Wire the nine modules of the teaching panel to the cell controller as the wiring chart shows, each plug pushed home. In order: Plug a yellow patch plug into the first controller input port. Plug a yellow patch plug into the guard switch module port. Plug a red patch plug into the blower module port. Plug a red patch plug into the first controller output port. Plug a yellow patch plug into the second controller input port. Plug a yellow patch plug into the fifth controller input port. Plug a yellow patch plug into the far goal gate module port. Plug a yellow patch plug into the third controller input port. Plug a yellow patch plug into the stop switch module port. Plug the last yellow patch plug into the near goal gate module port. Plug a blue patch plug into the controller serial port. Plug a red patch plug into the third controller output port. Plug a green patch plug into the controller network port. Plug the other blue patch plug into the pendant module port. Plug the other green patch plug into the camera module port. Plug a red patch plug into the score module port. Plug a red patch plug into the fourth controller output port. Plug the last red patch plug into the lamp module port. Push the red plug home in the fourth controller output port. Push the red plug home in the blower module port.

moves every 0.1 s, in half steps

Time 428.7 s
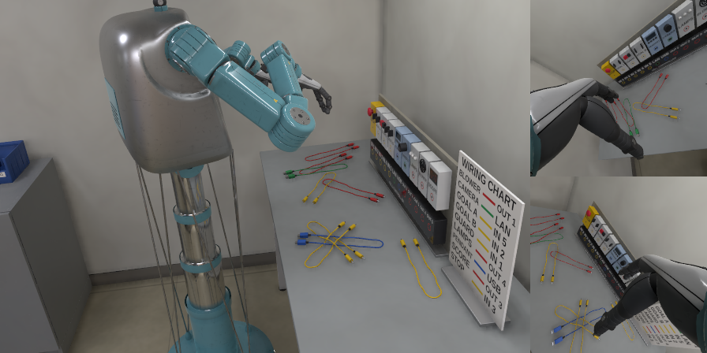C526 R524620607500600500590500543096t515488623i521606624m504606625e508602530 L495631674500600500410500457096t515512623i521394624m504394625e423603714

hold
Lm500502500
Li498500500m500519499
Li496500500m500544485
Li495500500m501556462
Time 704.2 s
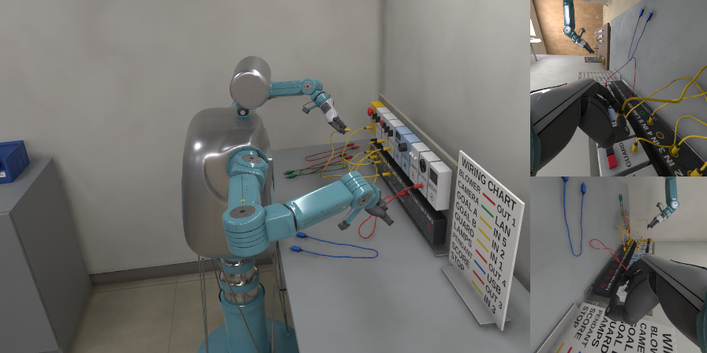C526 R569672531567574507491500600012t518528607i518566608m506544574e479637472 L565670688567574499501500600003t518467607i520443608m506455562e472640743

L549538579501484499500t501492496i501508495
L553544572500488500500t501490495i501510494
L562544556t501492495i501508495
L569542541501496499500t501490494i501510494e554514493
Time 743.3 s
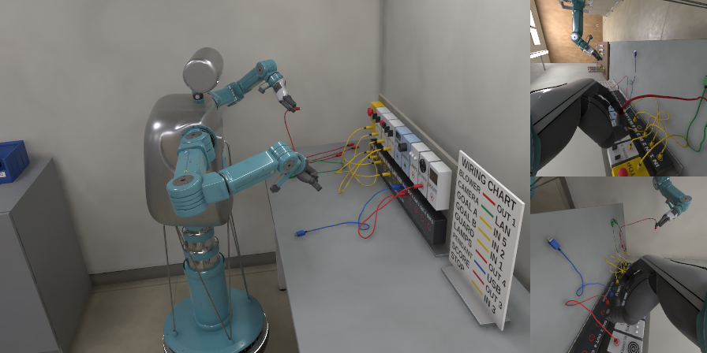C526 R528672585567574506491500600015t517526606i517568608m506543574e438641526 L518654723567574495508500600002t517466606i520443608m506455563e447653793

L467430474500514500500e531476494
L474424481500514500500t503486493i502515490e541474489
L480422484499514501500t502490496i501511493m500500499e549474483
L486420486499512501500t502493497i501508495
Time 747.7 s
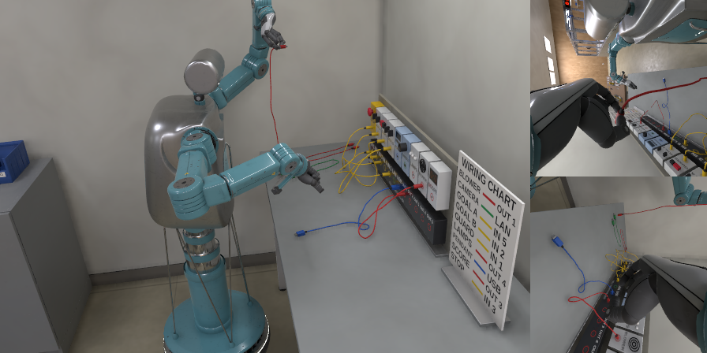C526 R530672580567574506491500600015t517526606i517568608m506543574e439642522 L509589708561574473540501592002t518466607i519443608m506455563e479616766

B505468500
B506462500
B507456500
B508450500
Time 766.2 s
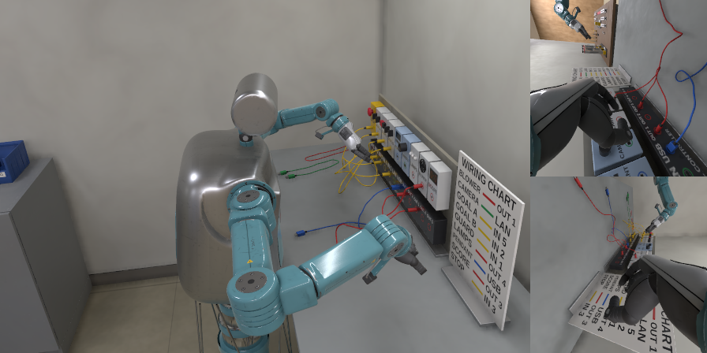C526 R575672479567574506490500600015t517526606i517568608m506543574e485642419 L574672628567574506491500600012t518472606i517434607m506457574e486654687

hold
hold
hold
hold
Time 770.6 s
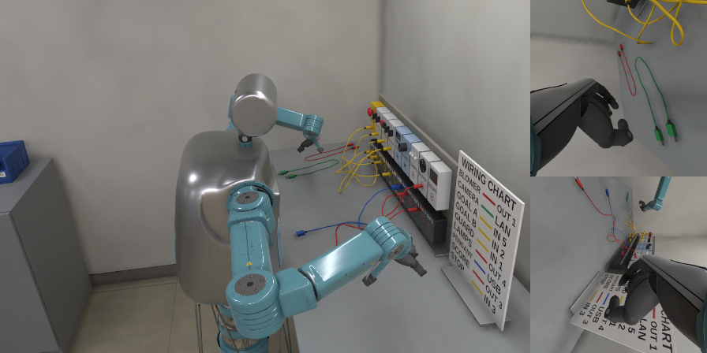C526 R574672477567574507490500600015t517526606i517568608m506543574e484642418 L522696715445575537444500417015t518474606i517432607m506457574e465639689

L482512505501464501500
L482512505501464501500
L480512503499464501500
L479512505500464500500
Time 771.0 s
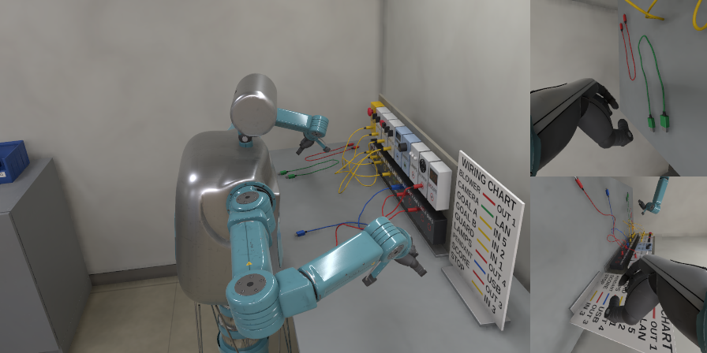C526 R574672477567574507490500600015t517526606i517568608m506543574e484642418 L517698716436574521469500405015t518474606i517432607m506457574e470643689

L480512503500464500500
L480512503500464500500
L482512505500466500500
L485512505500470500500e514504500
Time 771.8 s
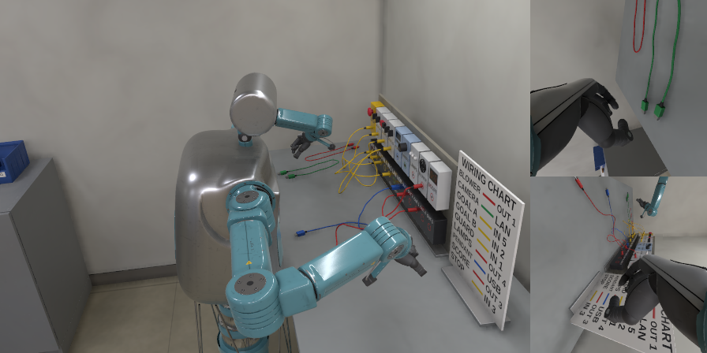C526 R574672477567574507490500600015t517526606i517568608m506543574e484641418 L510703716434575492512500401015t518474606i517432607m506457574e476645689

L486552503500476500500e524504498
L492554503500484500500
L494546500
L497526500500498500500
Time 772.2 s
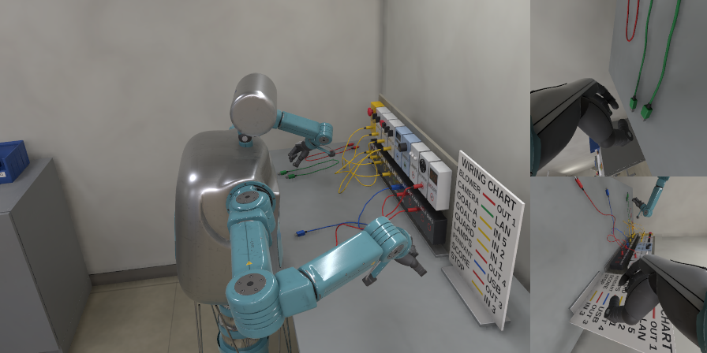C526 R574672477567574507490500600015t517526606i517568608m506543574e484641418 L508714716435574484524500403015t518474606i517432607m506457574e481646688

L500510500
hold
hold
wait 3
L499500499
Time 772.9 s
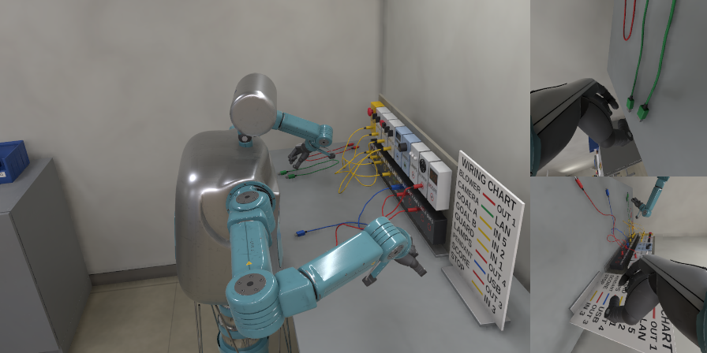C526 R574672477567574507490500600015t517526606i517568608m506543574e484641418 L508715716435574484525500403015t518474606i517432607m506457574e481647688

hold
hold
hold
L499516499
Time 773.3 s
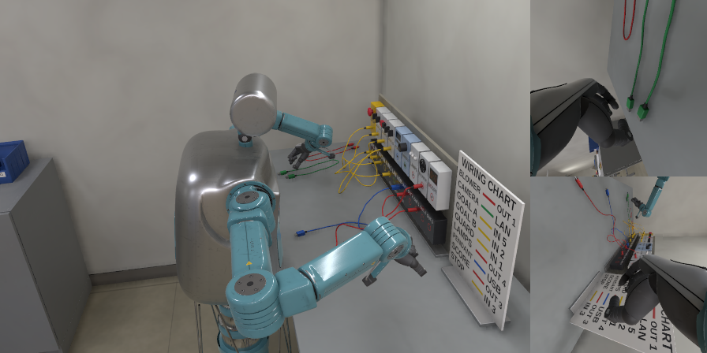C526 R574672477567574507490500600015t517526606i517568608m506543574e484641418 L508715716435574484525500403015t518474606i517432607m506457574e481647688

L496534499
L497542500500502500500
L497542500
L499538499
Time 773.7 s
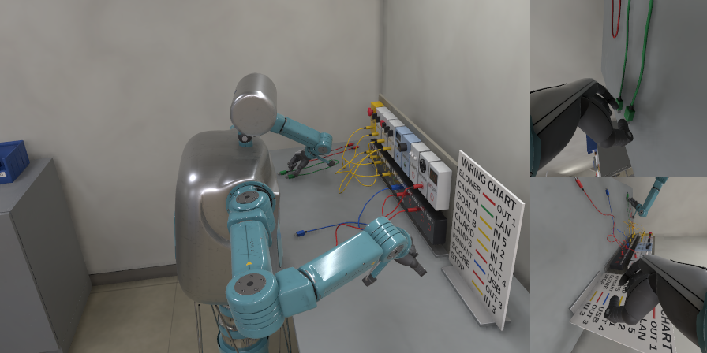C526 R574672477567574507490500600015t517526606i517568608m506543574e484641418 L507724716435574484524500403015t518474606i517432607m506457574e483649688

L500532500
L500524500
L500516500
L500508500
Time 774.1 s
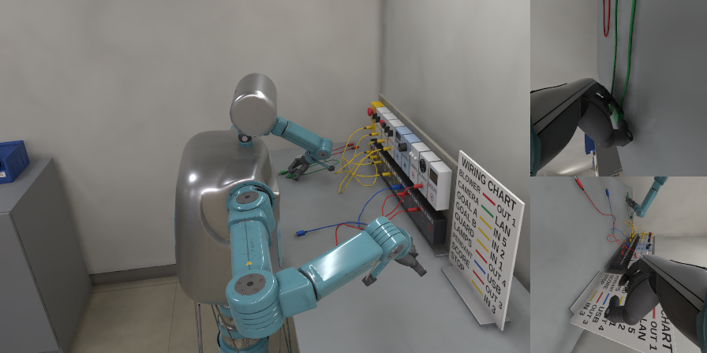C526 R574672477567574507490500600015t517526606i517568608m506543574e484641418 L507729716435574484524500403015t517474606i517432607m506457574e485651687

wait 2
Lt500498501i500502501
Lt500495501i500504501
Li500505500
L500504500i501505500
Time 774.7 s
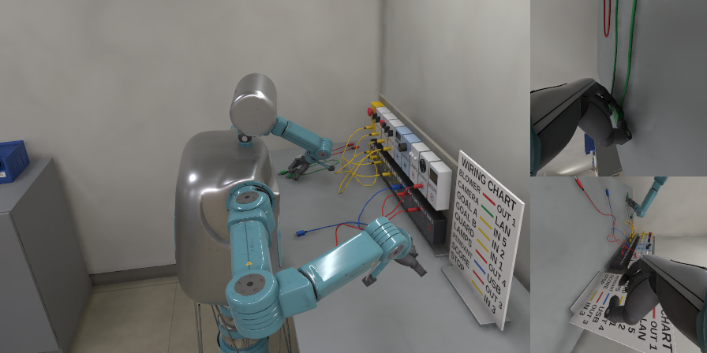C526 R574672477567574507490500600015t517526606i517568608m506543574e484641418 L507728716435574484524500403010t517470607i517434608m506457574e485651687

Lt501498500i501505500
L500504500i501505500
Lt501498500i501505500
Lt501498500i500502500
Lt501499499i500503499
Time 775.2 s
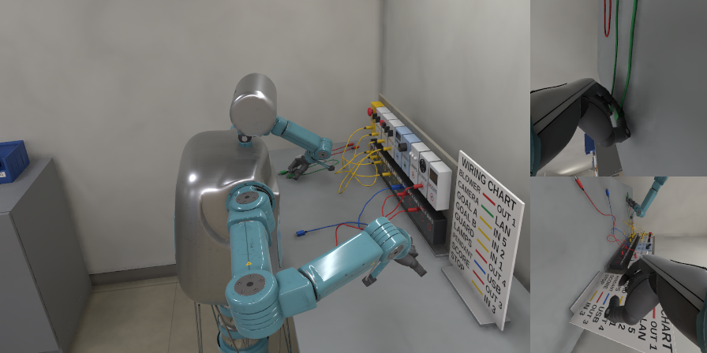C526 R574672477567574507490500600015t517526606i517568608m506543574e484641418 L507728716435575484524500403006t517468607i518439608m506457574e485651687

Lt501493496i501508496m500500497
Lt502487493i503513493
Lt502486493i503514493m500500497
Lt502485492i503515492m500500497
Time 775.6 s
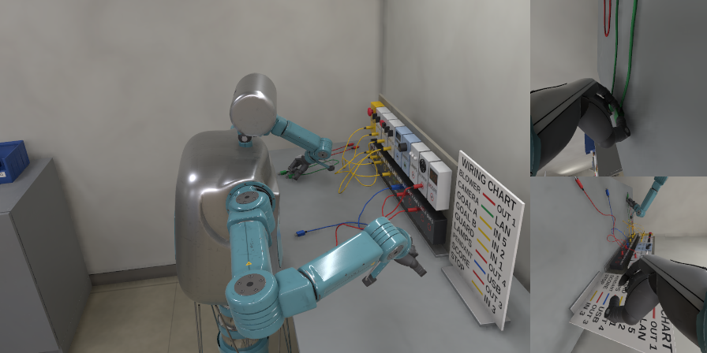C526 R574672477567574507490500600015t517526606i517568608m506543574e484641418 L507728716435574484524501403004t517467606i520440607m506456571e485651687

Li501515492m500500497
Lm500500497
Lt502484492m500500497
hold
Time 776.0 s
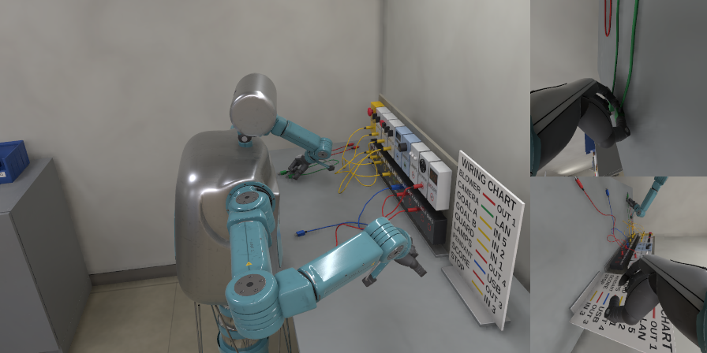C526 R574672477567574507490500600015t517526606i517568608m506543574e484641418 L507728716435574484524501403004t517467606i520440607m506456568e485651687

Lt502485492i501516491m500500497
hold
Lm500500497
hold
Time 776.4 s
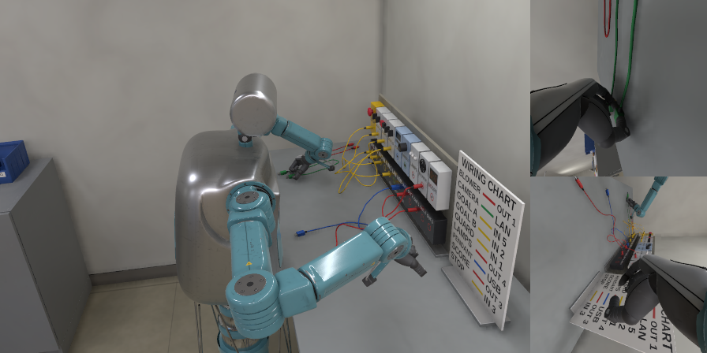C526 R574672477567574507490500600015t517526606i517568608m506543574e484642418 L508728716435575484524500403004t517467606i518439608m507456565e485651687

L500502500
L499490499m500499499
L499472499
L500446500t502486493i503514492
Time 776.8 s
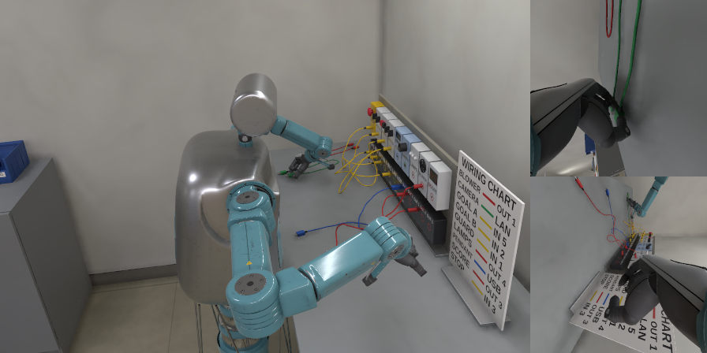C526 R574672477567574507490500600015t517526606i517568608m506543574e484642418 L507726716435574484524500403005t518467606i518440608m507456563e484650687

L503426497500504500500t501490495i502511495m500499499
L508414491501512501500t501494497i501508496
L515414487500522503500t501492496i500509495
L521432481499530501500t501490495i502511494
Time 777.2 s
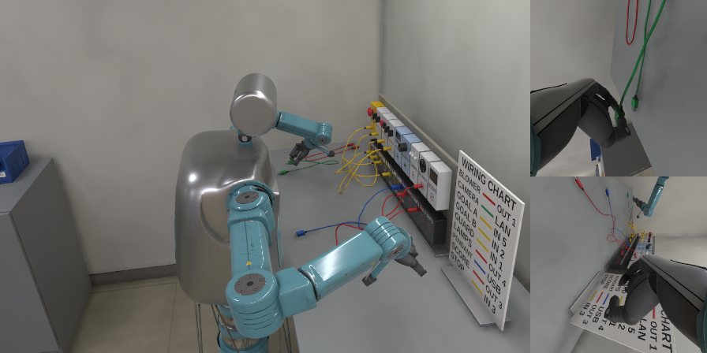C526 R574672477567574507490500600015t517526606i517568608m506543574e484641418 L509709714434574490515500401005t518468607i518440608m506455562e477645689

L525452477500534500500t501488494i502512493m500500501
L526464475500536500500t501486493i503513492
L525466477499536501500t501490495i502510495e492492503
L525468477499536501500t500493497i501508496e493492502
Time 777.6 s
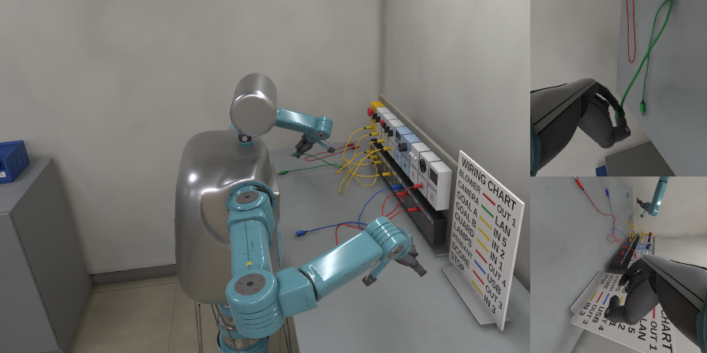C526 R574672477567574507490500600015t517526606i517568608m506543574e484641418 L514700710434574508488500401005t518467606i520440608m506455563e474643689

L525468477501536501500e492494503
L523468475501536501500e490496502
L526466475500534500500e489498500
L525466477500534500500e490498502
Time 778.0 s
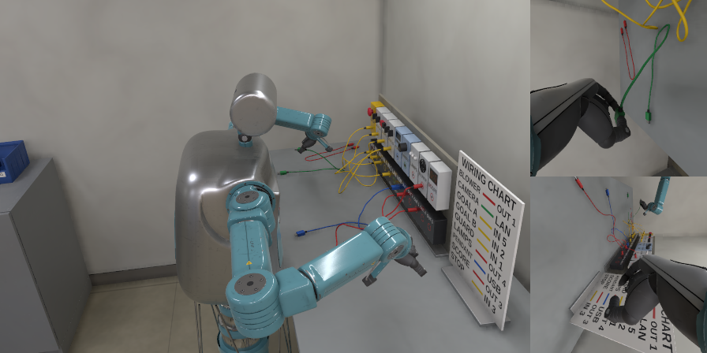C526 R574672477567574507490500600015t517526606i517568608m506543574e484641418 L520693706438574526463501407005t518468607i518440608m506455563e472642689

L525466477500536500500
L523468475500536500500
L523470475499536501500
L525470477499536501500
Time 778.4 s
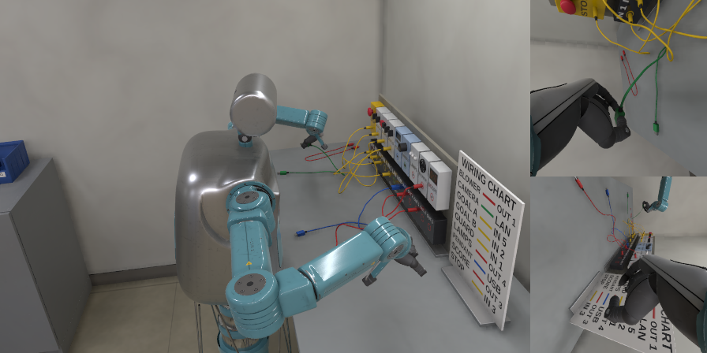C526 R574672477567574507490500600015t517526606i517568608m506543574e484642418 L526685701447574541439500421005t518468607i518440608m506455563e469642689

L525472477500536500500e489502497
L525474477500536500500e489504497
L525478477500536500500e489504497
L525482477500536500500
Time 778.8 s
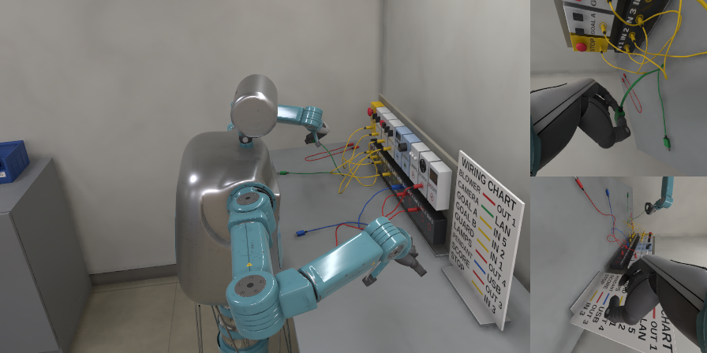C526 R574672477567574507490500600015t517526606i517568608m506543574e485642418 L532680696460574554420500440005t518468607i518440608m506455563e467642689

L525484477500534500500
L525486477499534499500
L525488477499536499500
L525490477500536500500
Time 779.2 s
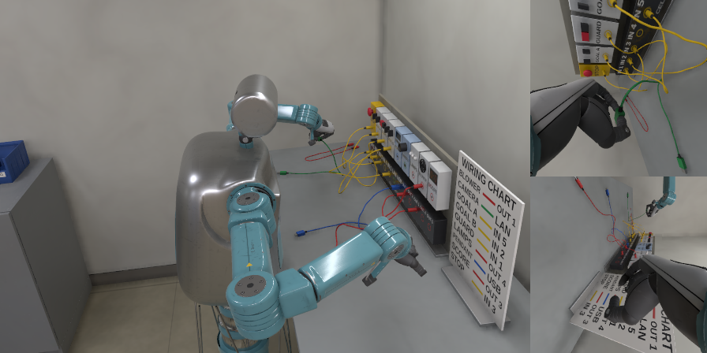C526 R574672477567574507490500600015t517526606i517568608m506543574e485642418 L538677692475574562407500463005t518468607i518440608m506455563e464642689

L525492477500536500500
L525498477500536500500
L523500475500536500500
L523502475500536500500
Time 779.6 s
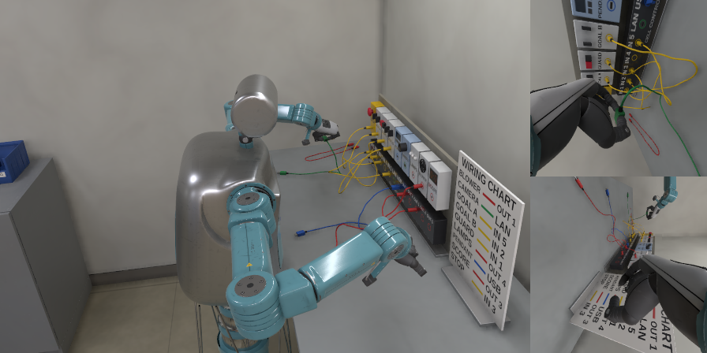C526 R574672477567574507490500600015t517526606i517568608m506543574e485642418 L544676687492574567401500489005t518468607i518440608m506455563e461642689

L525504477499538499500
L525506477499538499500
L525510477500536500500t500492496
L525514477500536500500t500493497
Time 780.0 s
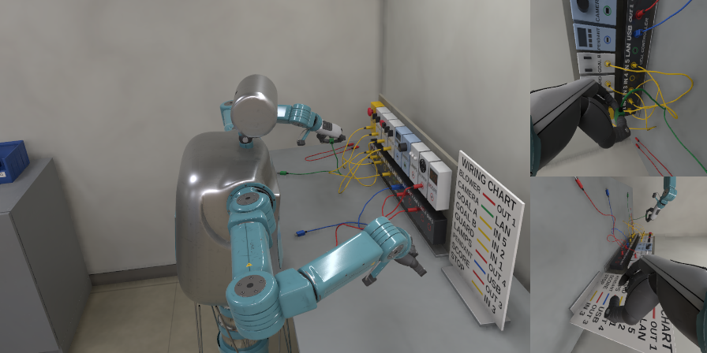C526 R574672477567574507490500600015t517526606i517568608m506543574e485642418 L550677681511574567401500516005t518468607i518440608m506455563e457643688

L524516478497536500500
L524516478497536500500
L525518477500536500500
L525522477500536500500
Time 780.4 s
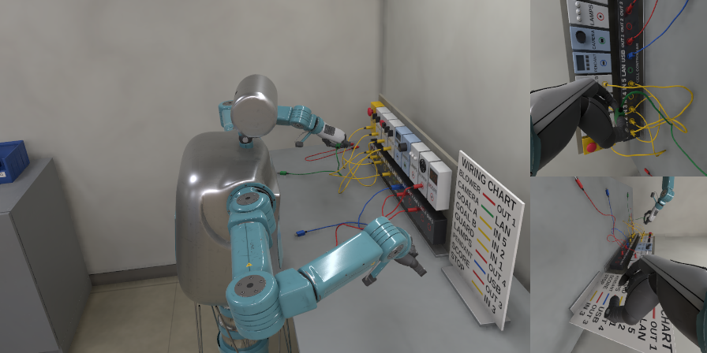C526 R574672477567574507490500600015t517526606i517568608m506543574e485642418 L556681676528574561409500542005t517468607i518440608m506455563e455642688

L525526477500536500500
L525528477500536500500
L525530477500536500500
L525530477499536499500
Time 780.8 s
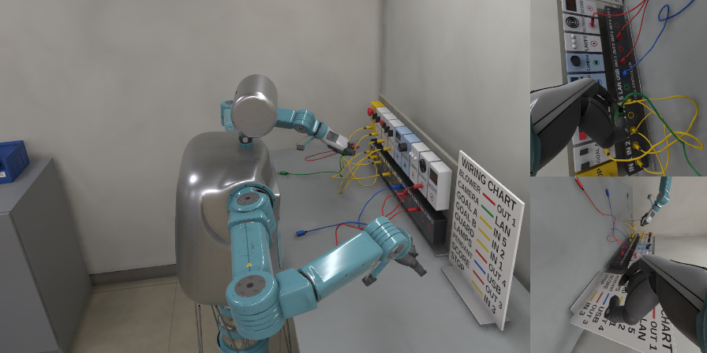C526 R574672477567574507490500600015t517526606i517568608m506543574e485642418 L562687671543574552424499565005t517468607i518440608m506455563e457642688

L525532477499538499500
L523532475500538500500
L525530477500536500500
L525530477500536500500
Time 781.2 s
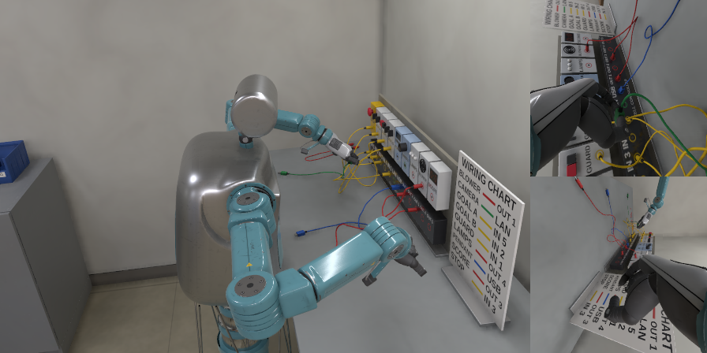C526 R574672477567574507490500600015t517526606i517568608m506543574e485642418 L567693665555574538444500583005t517468607i518440608m506455563e462642689

L525532477500536500500e537506502
L525532477500536500500
L525530477500536500500e547500503
L531532477500536500500e555500500
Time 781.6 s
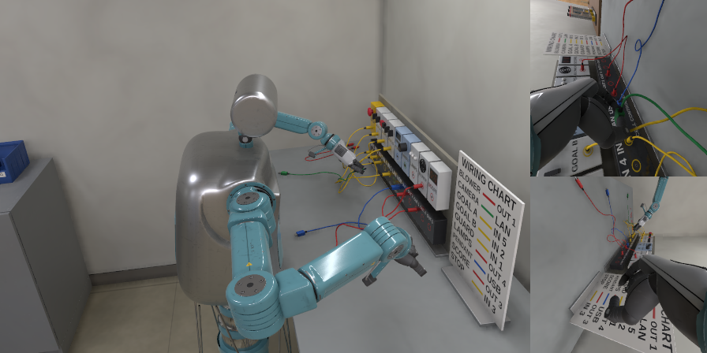C526 R574672477567574507490500600015t517526606i517568608m506543574e484642418 L573700659563575522468500595005t517468607i518440608m506455563e471643689

L538534478500536500500e569498497
L555540486500530500500t501492496e589490491
L572536494501520499500e593498484
L566530497501512499500e579516481
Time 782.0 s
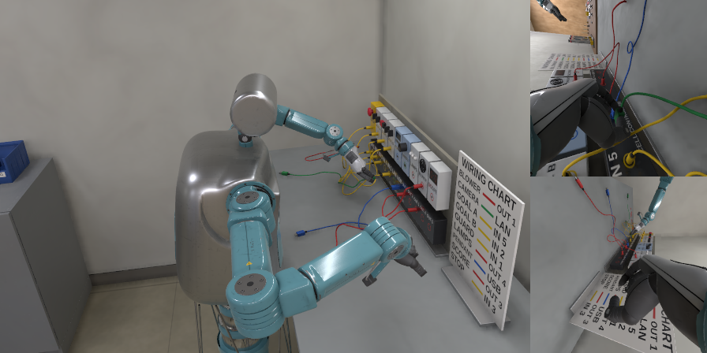C526 R574672477567574507490500600015t517526606i517568608m506543574e484642418 L585708656567574508489500599005t517468607i518440608m506455563e488642687

L547524497t501490495i502510495e551524485
L526512502500500500500t501491496i502509496e525516491
L510504501t501492496i502508496e508510497
L503500500
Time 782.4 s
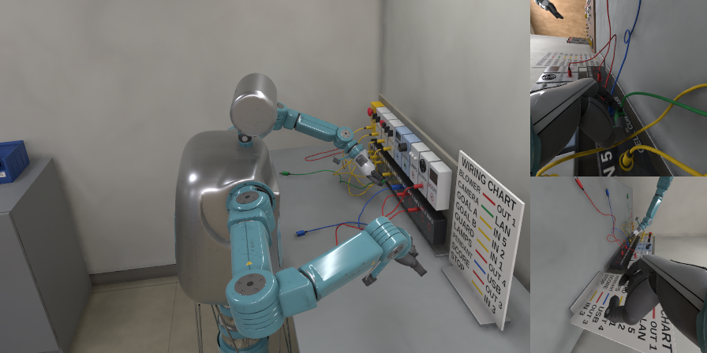C526 R574672477567574507490500600015t517526606i517568608m506543574e484642418 L592711656566574506491500600005t517468607i519440608m506455563e495646685

hold
hold
L510500501499504501500
L521500501499506504500
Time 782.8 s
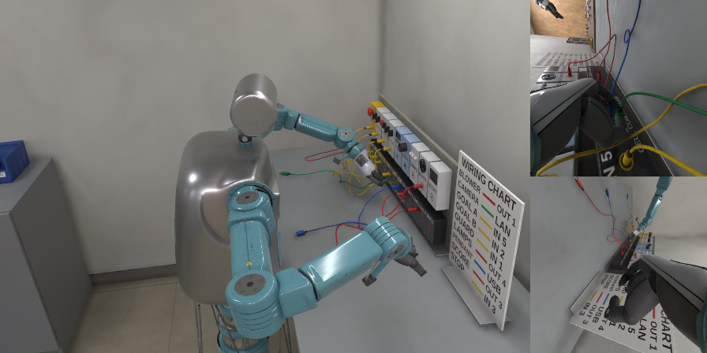C526 R574672477567574507490500600015t517526606i517568608m506543574e484642418 L592711656566575505492500600005t517468607i519440608m506455563e496647684

L524500501499506504500
L518500501
L513500501e511512494
L510500501e503514497
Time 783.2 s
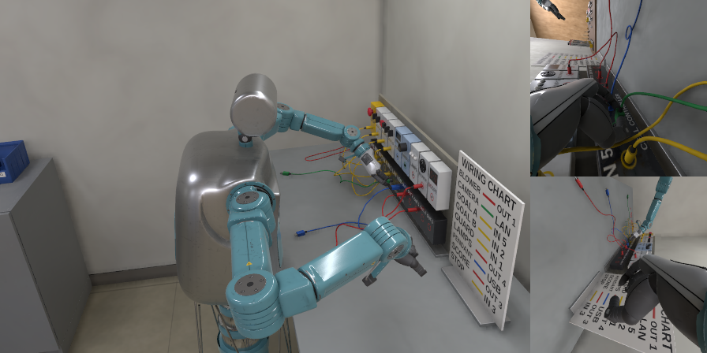C526 R574672477567574507490500600015t517526606i517568608m506543574e484642418 L596711656565576503495500600005t517468607i519440608m506455563e501648682

L509500503e503510497
L507500501e506506497
L506500500e506504497
L506500500
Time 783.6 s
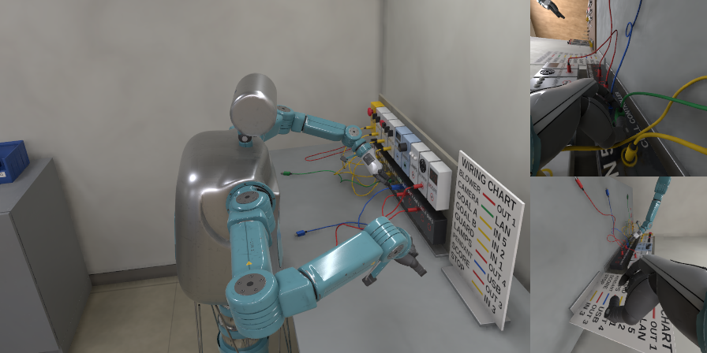C526 R574672477567574507490500600015t517526606i517568608m506543574e484642418 L598711656565576503494500600005t518468607i519440608m506455563e502650682

L507500501
L507500501
Lt501490496i501510495
Lt501489495i501511494
